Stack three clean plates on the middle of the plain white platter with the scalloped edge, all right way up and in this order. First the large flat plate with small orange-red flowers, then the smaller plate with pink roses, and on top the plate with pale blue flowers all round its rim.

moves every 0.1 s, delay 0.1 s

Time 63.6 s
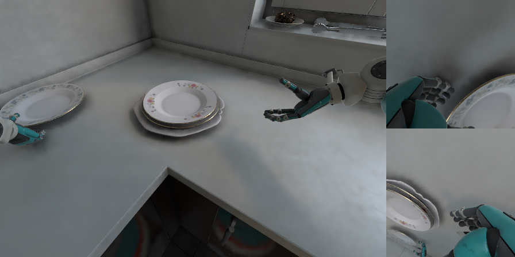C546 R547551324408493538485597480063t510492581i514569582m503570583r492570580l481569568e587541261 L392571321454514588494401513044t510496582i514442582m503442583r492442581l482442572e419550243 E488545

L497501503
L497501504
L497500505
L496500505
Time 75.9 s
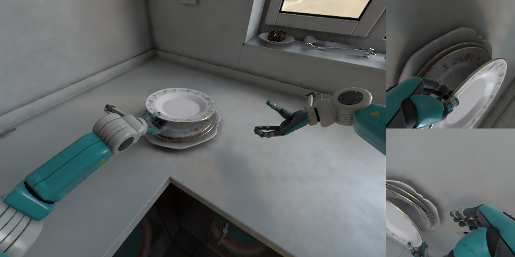C546 R546567326408493538485597480063t510492581i514569582m503570583r492570580l481569568e584546262 L477571336545490589505401486002t512461579i513450582m502449582r491451580l482454572e436560257 E488545

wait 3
L499498498
hold
L499498498
hold
hold
L498501498500500499500
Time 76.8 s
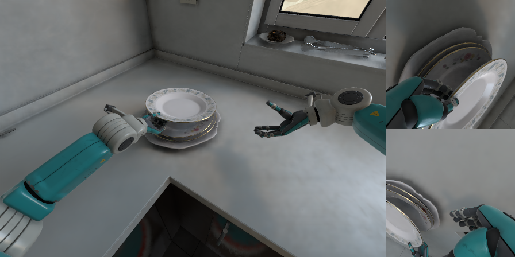C546 R546567326408493538485597480063t510492581i514569582m503570583r492570580l481569568e584546262 L476571336545490589505401486002t512461579i513450582m502449583r491451580l482454572e436560257 E488545

L496504498
L496507498499501500500
L496509498498501500500
L497507498498501500500
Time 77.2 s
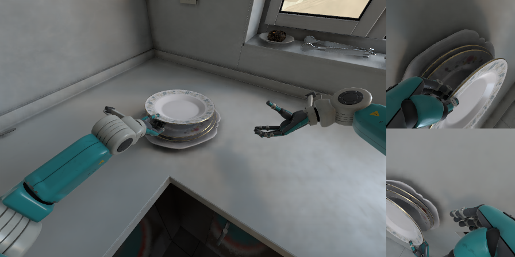C546 R546567326408493538485597480063t510492581i514569582m503570583r492570580l481569568e584546262 L476574335545492589506401488002t511461578i513450582m502449583r491451580l482454572e435560257 E488545

L498505498497501500500
L499502498496500501500
L499500498495499502500
L499499499494499502500
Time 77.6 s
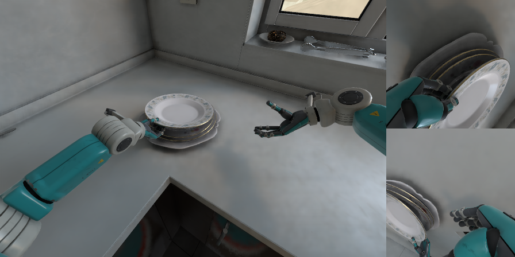C546 R546567326408493538485597480063t510492581i514569582m503570583r492570580l481569568e585546262 L475577335546498589507400494001t512460578i513450582m502449583r491451580l482454572e435560257 E488545

L499499499493500502500t504472469m500512497r501504499
L500499499493500503500
L500500498493499503500
L500500499493499503500
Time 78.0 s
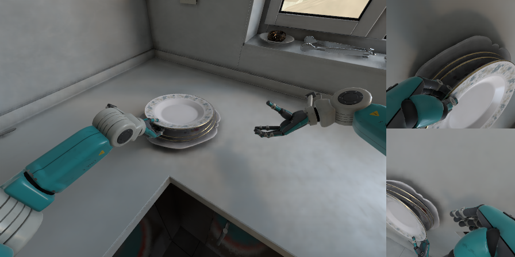C546 R546567326408493538485597480063t510492581i514569582m503570583r492570580l481569568e584546262 L475577336545509589512401504000t511459578i513450582m502450583r492451580l482454572e436557259 E488545

L500500499492499503500
L500500499493499503500
L500500499493499502500l501502500
L500500499493500502500
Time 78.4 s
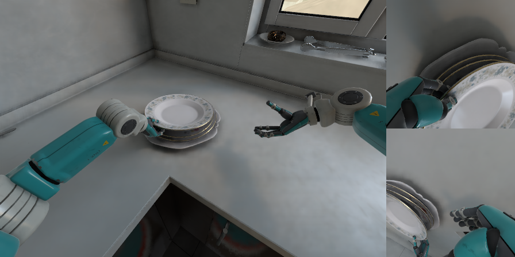C546 R546567326408493538485597480063t510492581i514569582m503570583r492570580l481569568e584546262 L475578336543521588517403516000t511459577i513450582m502450583r492450580l481453572e438555262 E488545

L499500498494500502500t504474471i500524492l500504500
L499500498494499502500
L499500498494499502500
L500499499495500502500t505475472i503525491m501512496l501502499
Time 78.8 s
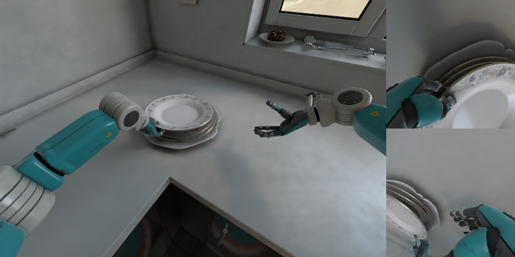C546 R546567326408493538485597480063t510492581i514569582m503570583r492570580l481569568e584546262 L475579336542532585520405526000t510458577i510450582m501450583r492450580l481453572e441552264 E488545

L500499499496500502500
L499500498496499501500
L499500498497499501500i500523491l500505500
L499499498499500500500
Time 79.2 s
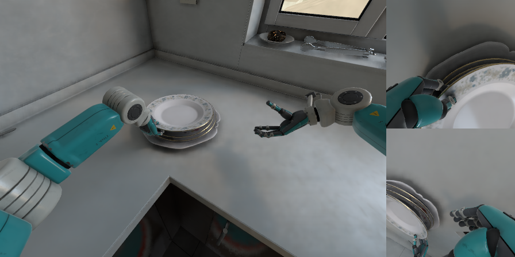C546 R546567326408493538485597480063t510492581i514569582m503570583r492570580l481569568e584546262 L475579336540539583523408532000t511458577i514450583m502450583r492450580l481452572e443551266 E488545

Li497521492
Li492518494l500506500
hold
L500500498499500500500t503479481i497516496m501509498r500504499l501503500
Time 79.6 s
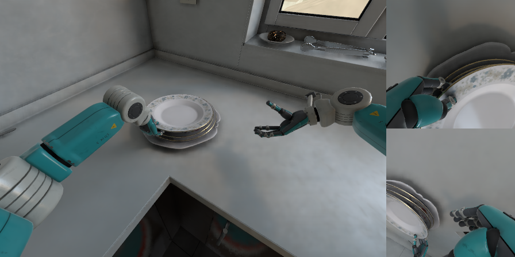C546 R546567326408493538485597480063t510492581i514569582m503570583r492570580l481569568e584546262 L475579336540540582523409533000t511458577i517450583m502450583r492450580l481452572e443550266 E488545

L499499498497500501500t501492494i501506499m501503499r500501500l501501500
L499498499495500502500t501501500i502499500m500499500r500499500l501499500
L500497499494500502500t501504501i502497500m500497500r501497500l500497500
L500497499494500502500t501505501i502496500m500496500r501495500l500496499
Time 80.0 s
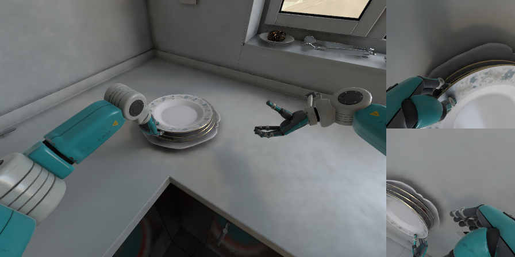C546 R546567326408493538485597480063t510492581i514569582m503570583r492570580l481569568e584546262 L475580336539544581525411537000t510459577i517449583m502449583r491449580l481450573e445549267 E488545

L500498499494500502500t500531504i500486499m500486499r500486500l499490499
L499498499495500502500t499530504i497488499m501488499l501491499
L500498499494500502500t499525503i496494500m501494500r500495500l501494499
L500499500494500502500i497503500m501499499r500504500l502498499
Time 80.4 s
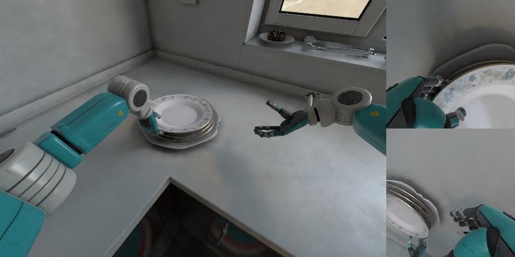C546 R546567326408493538485597480063t510492581i514569582m503570583r492570580l481569568e584546262 L475579337538552576528415545034t511481582i518437582m502439583r492437581l480439571e449547269 E488545

L500500500494500503500t500506500i498508500r500507500
L500500499495499503500r500506500l501500500
L501501499495499503500m500501500l501501500
L500500499495500503500m500502501l500502501
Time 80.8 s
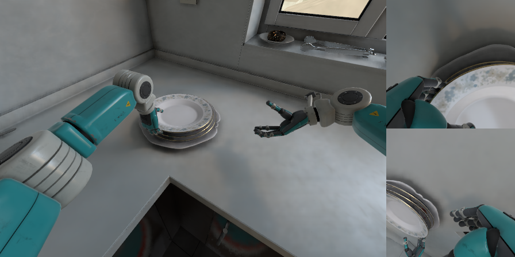C546 R546567326408493538485597480063t510492581i514569582m503570583r492570580l481569568e584546263 L475580338535560571531420552043t510493582i514443582m503438582r492442581l482436570e455544272 E488545

L499499496
L498498493499500500500
R498499498 L496498492i500501501m500502500l500503501e491499499
L496498492m500504500l500503501e491498499
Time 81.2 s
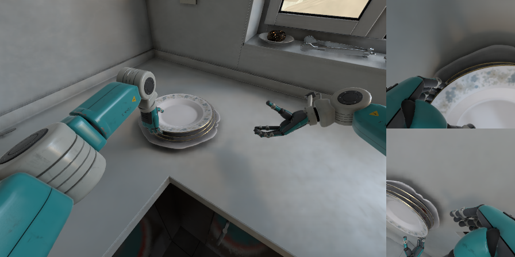C546 R546567326408493538485597480063t510492581i514569582m503570583r492570580l481569568e584546262 L475580338534565568533424556043t510494582i514443582m503440583r492443581l482437570e459542273 E488545

L497498492l500503501
L497499492i500502500l500501500
L496499492
L495498492l499502501
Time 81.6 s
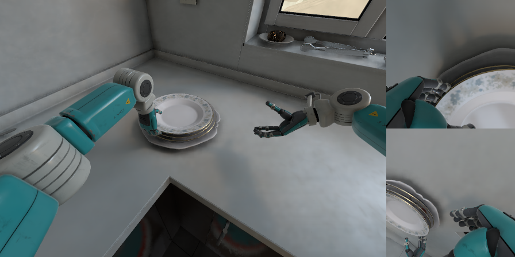C546 R546568326408493538485597480063t510492581i514569582m503570583r492570580l481569568e584546262 L474580336534565568533424556041t510494582i514443583m503443583r492443581l482440572e454542272 E488545

L496498493i499501500r500501499
L497499493
L497500494l500501500
L497500494i500500499m499501499
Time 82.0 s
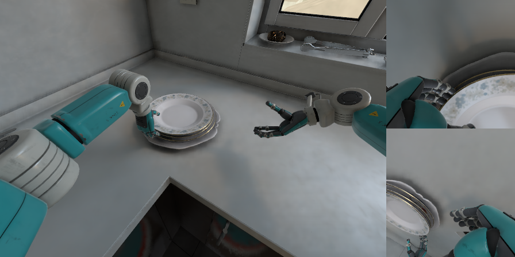C546 R546568326408493538485597480063t510492581i514569582m503570583r492570580l481569568e584546262 L472580334534565568533424556041t510494582i513444583m503443583r492443580l481442572e450543271 E488545

L497501494i501499500
L497501494r500500501
L498500495
Lm501500501
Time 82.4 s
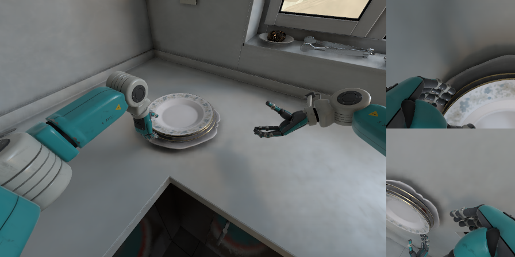C546 R546568326408493538485597480063t510492581i514569582m503570583r492570580l481569568e584546263 L472580332534565568533424556040t510494582i514444583m502444582r492444580l482442572e448543270 E488545

hold
hold
L496495493t500512500i500489500m500488500r500488500l500492497
L493491488t500514499i500487499m500486500l500491496
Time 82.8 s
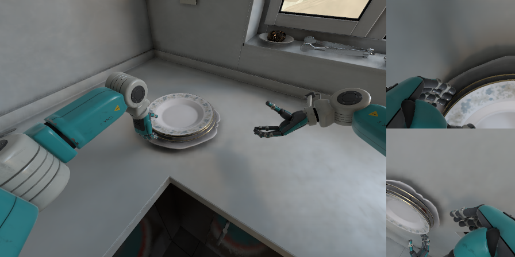C546 R546568326408493538485597480063t510492581i514569582m503570583r492570580l481569568e584546263 L471580332534565568533424556041t510495582i514443583m503444583r492443581l482442572e448544270 E488545

L490488484r500490499l500492496
L487486482r500495499l500496498
L484485480501500499500
L481485478502501499500r500499500
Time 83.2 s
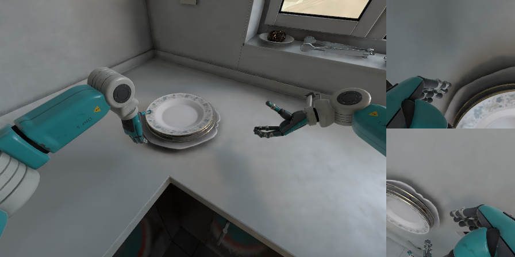C546 R546568326408493538485597480063t510492581i514569582m503570583r492570580l481569568e584546263 L467575326534564569532424556063t510508581i514431582m503430583r492430580l482432568e440543267 E488545

L479485477503501498500
L478485476504501498500l500499500
L476485476504501498500
L475485477503501498500
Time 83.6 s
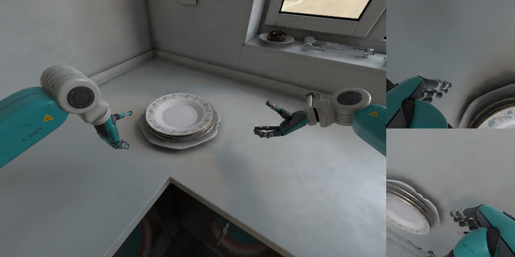C546 R546568326408493538485597480063t510492581i514569582m503570583r492570580l481569568e584546263 L458569316536560571531420551063t510508581i514431582m503430583r492430580l481431568e428542258 E488545

L475486478503501498500
L475488479503501498500
L477490481503501498500
L480491484503501499500
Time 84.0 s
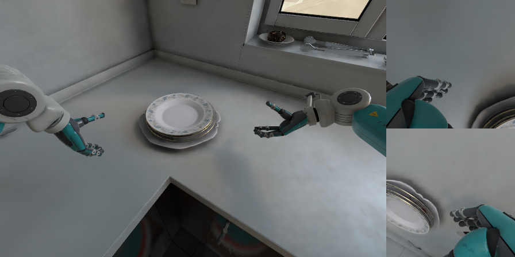C546 R546568326408493538485597480063t510492581i514569582m503570583r492570580l481569568e584546263 L448563307539556573530417547063t510508581i514431582m503430583r492430580l482431568e418540247 E488545

L483493487
L486495489501500499500
L492498493501500499500
L498499497
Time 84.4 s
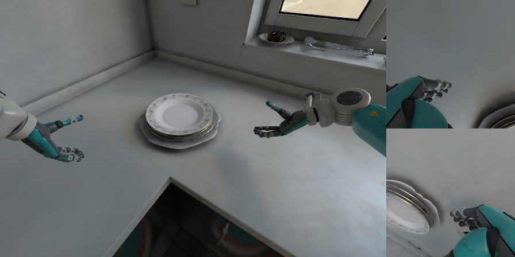C546 R546568327408493538485597480063t510492581i514569582m503570583r492570580l481569568e584546263 L441560303540553575529415545063t510508581i514431582m503430583r492430580l482431568e414539239 E488545

hold
hold
hold
hold
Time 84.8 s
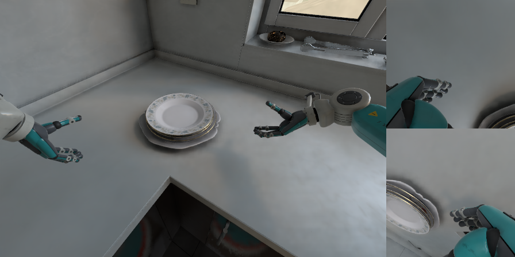C546 R546568327408493538485597480063t510492581i514569582m503570583r492570580l481569568e584546263 L441560302540553575529415545063t510508581i514431582m503430583r492430580l482431568e414539238 E488545

hold
L500500499
hold
hold
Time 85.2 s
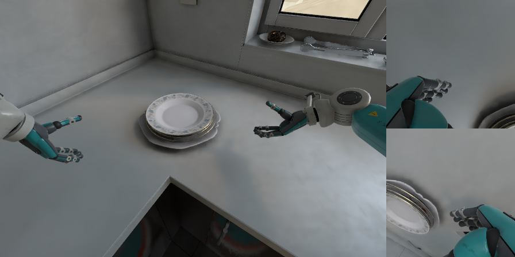C546 R546568327408493538485597480063t510492581i514569582m503570583r492570580l481569568e584546263 L441560303540553575529415545063t510508581i514431582m503430583r492430580l482431568e414539238 E488545

hold
hold
hold
hold
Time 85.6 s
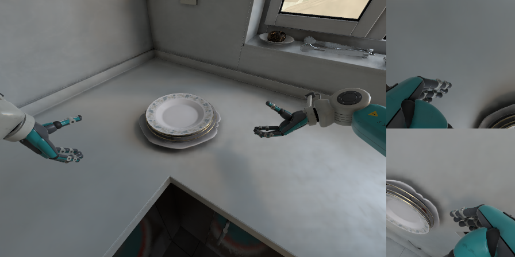C546 R546568327408493538485597480063t510492581i514569582m503570583r492570580l481569568e584546263 L441560303540553575529415545063t510508581i514431582m503430583r492430580l482431568e414539238 E488545

done
